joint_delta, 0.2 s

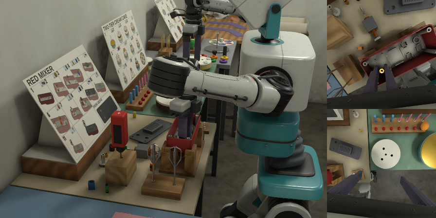R joints 134 71 -110 118 -67 103 -123, 353 -327 1048, 0 0 -100, -17 -99 0, 128. L joints 111 37 -107 134 100 -75 73, 297 120 913, 0 0 -100, -35 -94 0, 19. Torso joints 331. Base. Camera 114 1247 1549, 20 -89 -41, -97 -23 1

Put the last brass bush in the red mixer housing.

L513504515498523489494500
